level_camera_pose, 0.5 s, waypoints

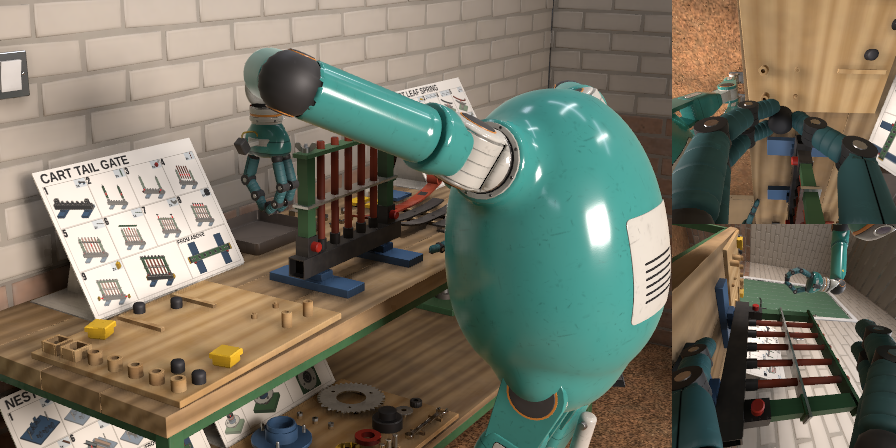R 232 562 1999, -75 -21 -62, 28 -96 -2, 126, tips 0 -75 146, 12 74 147, -12 74 147. L -122 443 1668, 0 100 -1, -81 0 58, 11, tips 0 14 144, 12 -12 146, -12 -16 146. Base. Camera 1523, 0 28 96, 100 1 0
R558640750425479438528404498126t500500500i500500500m500500500 L470611667500600499419500558011t500500500i500500500m500500500 B500500500

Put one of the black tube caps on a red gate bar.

L482584698500600499419500558000t500483492i500514494m500517493
